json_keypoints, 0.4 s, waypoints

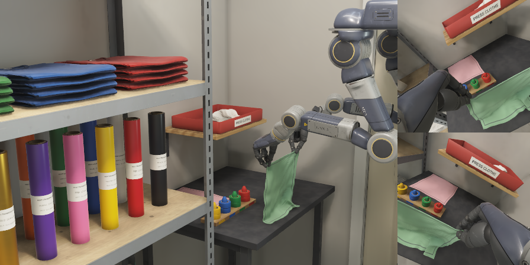R 385 -68 981, 8 21 -98, 100 0 8, 0, tips 18 40 124, 24 51 126, 7 46 125, -10 43 56, -22 42 51. L 385 157 984, 9 -21 -97, -100 0 -9, 0, tips 16 -43 125, 25 -50 126, 3 -45 124, -10 -43 56, -22 -42 51. Base. Camera -461 1659 1490, 59 -77 -22, -80 -61 -2
{"right": {"points": [375.4, -92.6, 1098.1, 374.9, -67.9, 980.3, 394.8, -67.8, 981.9], "thumb": [18.3, 40.3, 124.3], "index": [24.2, 50.6, 125.8], "middle": [7.3, 46.1, 125.2], "ring": [-10.1, 43.3, 55.8], "little": [-21.7, 42.1, 51.0]}, "left": {"points": [374.2, 182.0, 1101.1, 374.6, 157.0, 983.3, 394.6, 157.0, 985.1], "thumb": [16.1, -43.1, 125.4], "index": [25.1, -49.6, 125.5], "middle": [2.9, -44.7, 124.2], "ring": [-10.4, -42.9, 55.6], "little": [-22.1, -41.9, 50.7]}, "base": [0.0, 0.0, 0.000]}

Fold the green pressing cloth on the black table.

{"right": {"points": [412.3, -93.8, 1064.6, 406.7, -69.1, 946.9, 426.7, -69.0, 947.7], "thumb": [17.3, 57.7, 117.3], "index": [20.9, 40.4, 121.6], "middle": [4.8, 37.7, 120.6], "ring": [-10.2, 43.6, 55.6], "little": [-21.3, 41.8, 51.4]}, "left": {"points": [410.7, 182.2, 1065.4, 405.6, 156.9, 947.8, 425.9, 157.0, 948.6], "thumb": [17.2, -63.7, 117.7], "index": [21.0, -39.3, 121.7], "middle": [4.9, -38.4, 120.9], "ring": [-10.6, -42.6, 55.8], "little": [-21.3, -41.0, 51.3]}, "base": [0.1, 0.0, 0.000]}
